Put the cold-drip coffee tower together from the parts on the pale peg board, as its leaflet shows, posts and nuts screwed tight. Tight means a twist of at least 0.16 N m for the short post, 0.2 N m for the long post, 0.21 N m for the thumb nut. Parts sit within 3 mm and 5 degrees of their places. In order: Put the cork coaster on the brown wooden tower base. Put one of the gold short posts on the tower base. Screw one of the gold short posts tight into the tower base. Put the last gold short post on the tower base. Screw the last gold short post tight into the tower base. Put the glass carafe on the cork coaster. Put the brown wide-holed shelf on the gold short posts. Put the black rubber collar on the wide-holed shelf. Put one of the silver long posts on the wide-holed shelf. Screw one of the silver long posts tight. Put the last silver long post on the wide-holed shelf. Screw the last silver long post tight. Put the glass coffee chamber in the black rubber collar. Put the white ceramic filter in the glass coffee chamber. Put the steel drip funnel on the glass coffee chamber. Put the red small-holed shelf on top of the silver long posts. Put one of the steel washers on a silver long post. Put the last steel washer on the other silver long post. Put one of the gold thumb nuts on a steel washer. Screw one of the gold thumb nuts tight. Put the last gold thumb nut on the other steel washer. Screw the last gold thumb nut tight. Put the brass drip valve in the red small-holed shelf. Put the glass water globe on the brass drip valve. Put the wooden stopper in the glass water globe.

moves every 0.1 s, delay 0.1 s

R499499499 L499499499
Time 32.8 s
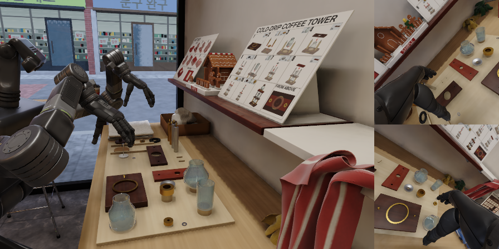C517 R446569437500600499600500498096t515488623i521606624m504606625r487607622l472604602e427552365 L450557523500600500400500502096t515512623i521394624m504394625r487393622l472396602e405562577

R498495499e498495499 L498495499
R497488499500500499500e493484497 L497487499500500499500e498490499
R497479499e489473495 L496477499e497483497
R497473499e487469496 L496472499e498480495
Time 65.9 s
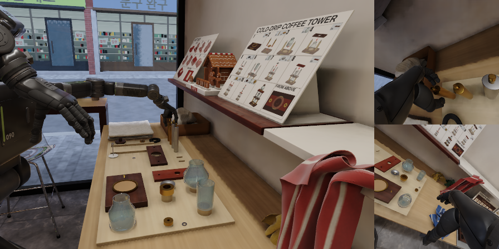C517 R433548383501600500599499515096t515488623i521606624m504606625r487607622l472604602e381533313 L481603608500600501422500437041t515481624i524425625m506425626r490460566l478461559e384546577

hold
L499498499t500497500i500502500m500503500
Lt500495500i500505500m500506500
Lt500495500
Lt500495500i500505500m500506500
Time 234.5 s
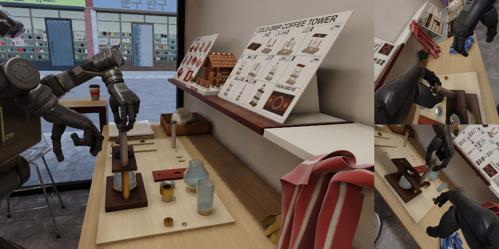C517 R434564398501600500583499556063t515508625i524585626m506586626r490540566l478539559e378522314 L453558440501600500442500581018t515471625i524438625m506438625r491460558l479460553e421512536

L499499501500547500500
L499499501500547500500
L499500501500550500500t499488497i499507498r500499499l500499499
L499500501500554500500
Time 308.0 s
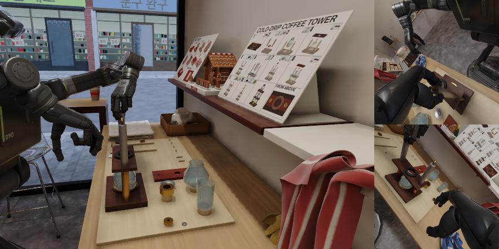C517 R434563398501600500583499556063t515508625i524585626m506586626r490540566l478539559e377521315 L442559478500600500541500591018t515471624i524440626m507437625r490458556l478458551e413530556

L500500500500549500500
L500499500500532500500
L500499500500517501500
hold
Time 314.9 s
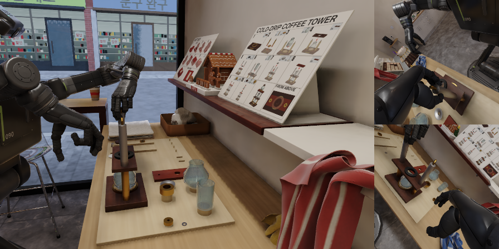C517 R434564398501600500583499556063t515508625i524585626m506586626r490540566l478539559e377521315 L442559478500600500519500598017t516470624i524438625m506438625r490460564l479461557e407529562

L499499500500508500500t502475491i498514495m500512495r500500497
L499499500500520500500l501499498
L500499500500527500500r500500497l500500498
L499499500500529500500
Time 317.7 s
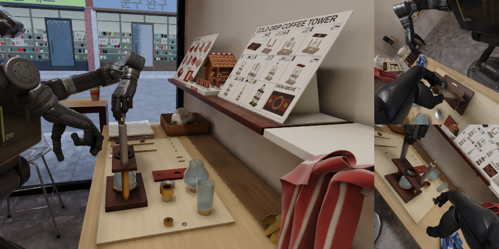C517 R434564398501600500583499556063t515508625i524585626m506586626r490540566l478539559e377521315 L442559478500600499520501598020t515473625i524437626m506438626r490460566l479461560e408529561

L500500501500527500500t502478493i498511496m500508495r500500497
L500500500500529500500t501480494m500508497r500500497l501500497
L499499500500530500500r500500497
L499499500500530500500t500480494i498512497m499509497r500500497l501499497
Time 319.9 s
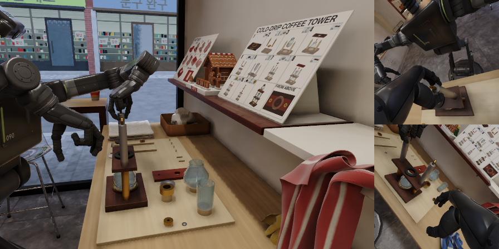C517 R434563398501600500583499556063t515508625i524585626m506586626r490540566l478539559e377521315 L442559478499600499578501563018t516471624i525437626m506438625r490457555l478458550e418530550

L499499500500460500500t502501500i499498500m500499500e476498527
L499499500500461500500t501501500i500497500m500498500
L499499500499469500500t500504500i500494500m500494500r500501502l500501501
L499499500499478500500t498500500i500505499m500503500r500503511l501503509
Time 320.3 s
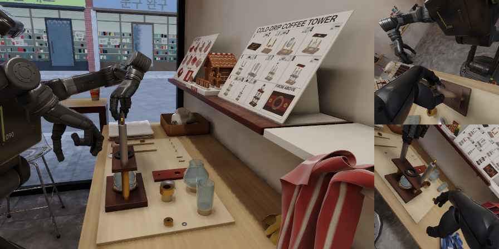C517 R434564398501600500583499556063t515508625i524585626m506586626r490540566l478539559e377521315 L442559478500600500533500594024t517474624i524434626m506436625r490457555l478458550e409529560

L499499500500488500500
Lt498499500i500506500m500505500
Li500502500m500505500
Lt500494499i499502499m500502499
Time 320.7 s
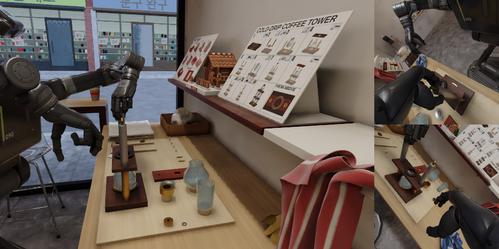C517 R434564398501600500583499556063t515508625i524585626m506586626r490540566l478539559e377521315 L442559478500600500519500598021t515475624i524438626m506439626r490460566l479461559e407529562

L499499501t501483496i499506498m500506497r500500497l500499498
Lt502474492i498511496m500510495l501500497
Lt503473491i498512496m499512495r500500497l501500497
L499499500500502500500i498514495m499513494r500500497l501499498
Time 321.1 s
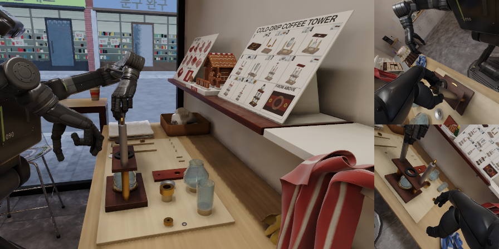C517 R434564398501600500583499556063t515508625i524585626m506586626r490540566l478539559e377521315 L442559478500600500519500598017t515471624i524439625m506439625r490460563l479461557e407529562

L499499500500512500500l501500498e507499494
L499499500500523500500t502481494i498510497m500510496r500500497l500500498
L499499500500529500500t501482494m500509496l500500498
L499499501500530500500t499480493i498511496r500499497l500500498
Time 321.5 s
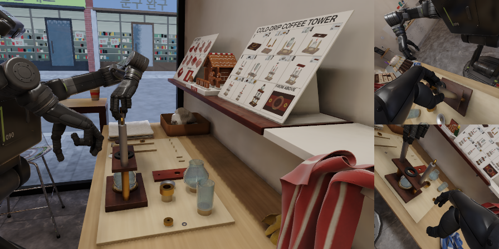C517 R434564398501600500583499556063t515508625i524585626m506586626r490540566l478539559e377521315 L442559478500600499545501589016t519471624i524438625m506441625r490460560l479460554e412530557

L498499501500529500500t497478493i498513496m500509496r500499497l500499498e518499480
L498499501500529500500t496476491i498515495m500510495l500499498
L498499501500529500500t495475491m500511495r500499498
L498499501500528500500i497516494l500499499
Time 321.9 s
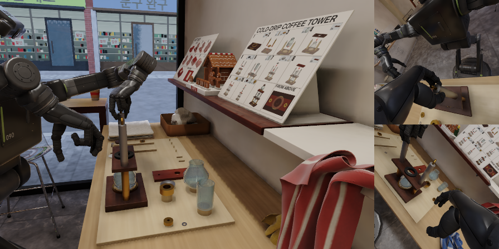C517 R434564398501600500583499556063t515508625i524585626m506586626r490540566l478539559e377521315 L442559478500600499578501562015t522470624i525438626m505442625r490459557l478459552e419530549

L498499501501519500500t492475491m501510495r500499499
hold
Lt489476491m501508496r500499499
Lt487475490
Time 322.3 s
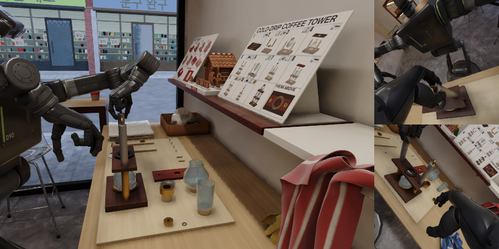C517 R434564398501600500583499556063t515508625i524585626m506586626r490540566l478539559e377521315 L442559477500600499587501549014t524470624i525438626m505443625r490458556l478459551e422531545

L498499503500499500500t495482494i498512496m500506497e498497502
L498499503500493500500t496494499i499504499m500502499e495496506
L498499502501484500500t500501500i500499500m500499500r500501500
L498499502501473500500t500501500i500499500m500499500
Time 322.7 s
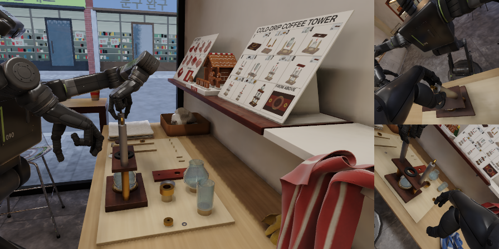C517 R434564398501600500583499556063t515508625i524585626m506586626r490540566l478539559e377521315 L442559478500600499581501558017t523472624i525437626m505442625r490458556l478459551e420530548

L499499502500464500500t501501500i500498500m500498500
L499499502500459500500t501501500i500497500m500498500e474496529
L499499501500460499500t499505500i500494500m500493500r500500502l500501501
L500499500499467499500t495504500m501490500r500500504
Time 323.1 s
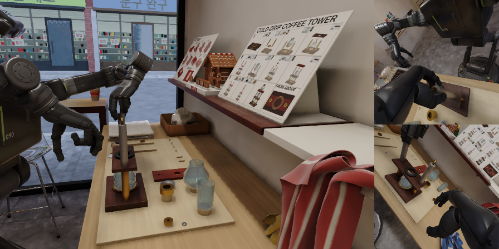C517 R434564398501600500583499556063t515508625i524585626m506586626r490540566l478539559e377521315 L442559478500600500540500592024t524474624i525434626m505437625r490458557l478459551e411528558

L500499500499476500500t491495500i499505500m501499500r500502510l501502508
L500498500499488500500t493494500m501500500
Lt496494500i499507500m501500500
Lt499499500i500507500m500498500l500500502
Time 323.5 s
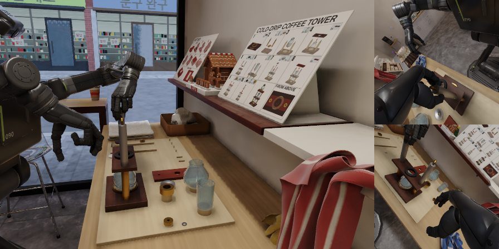C517 R434564398501600500583499556063t515508625i524585626m506586626r490540566l478539559e377521315 L442559478500600499519501598022t516473625i524437626m506434625r490460566l479461559e407529562

Lt499492498i499505498m500504499r500499500
Lt501479493i498510496m499510496r500500498l500500498
L499500500500499500500t502468487i497514493m499515494r500500497
Lt503467486i497516493m499512495r500500497l501500497
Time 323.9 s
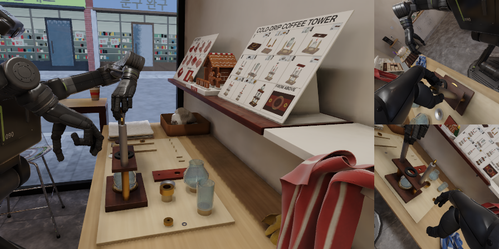C517 R434564398501600500583499556063t515508625i524585626m506586626r490540566l478539559e377521315 L442559478500600499519501598017t516470624i524439625m506438623r490460565l479461558e407529562

L500498499500502500500i497517494r500500497l501499497
L500498499500512500500r500500497
L500498499500523500500r500500497l500500498
L500499499500529500500t502469487i498518493r500500497l500500498e519500482
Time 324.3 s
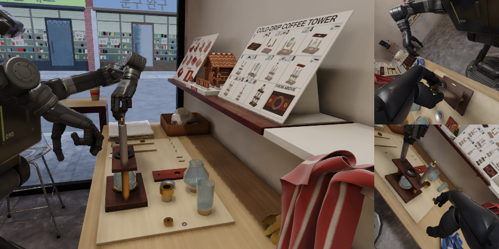C517 R434564398501600500583499556063t515508625i524585626m506586626r490540566l478539559e377521315 L442559478500600499535501594016t519469624i523438626m505439624r490460561l479460555e410530560

L500499499500530500500
L499499499500531500500t497470487i497519492r500499497l500499498
L499499499500531500500
L498498499501530500500t491471487l500499498e518499477
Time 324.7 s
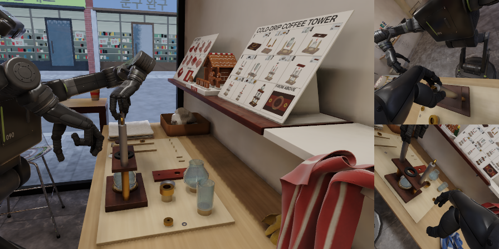C517 R434564398501600500583499556063t515508625i524585626m506586626r490540566l478539559e377521315 L443559478500600499571501570013t526467623i525437626m504442623r491459558l479459552e418530551

L498498500501528500500t489472488i496521492m501507497r499499499
L498498500500519500500t486472488m502505497l500499499
L498498501
Lt482473488r500499499
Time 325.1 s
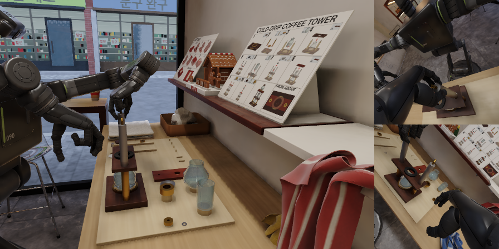C517 R434564398501600500583499556063t515508625i524585626m506586626r490540566l478539559e377521315 L443559477500600499587501549011t529466623i526437626m505443623r490459557l478458551e422530546

hold
L498498502501499500500t488478491i496516494m501503498
L497498502501493500500t494493498i498506498m500501499
L497498503501485500500t500501500i500499500m500499500r500501501e491495511
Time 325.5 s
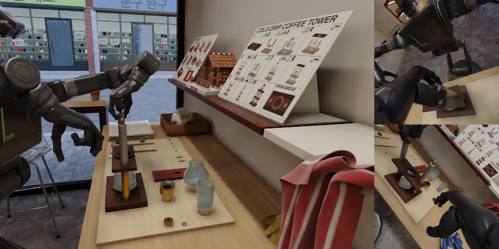C517 R434564398501600500583499556063t515508625i524585626m506586626r490540566l478539559e377521315 L443559478500600499585501553012t529467623i526437626m505443623r490458556l478458551e421530546

L497498503501474500500t500501500i500499500
L498499502500464500500t501501500i501498500m500499500
L499500501500460500500t501501500i500497500m500499500
L500499501500461500500t498505500i500493500m500495500r500500501l500501501e476498525
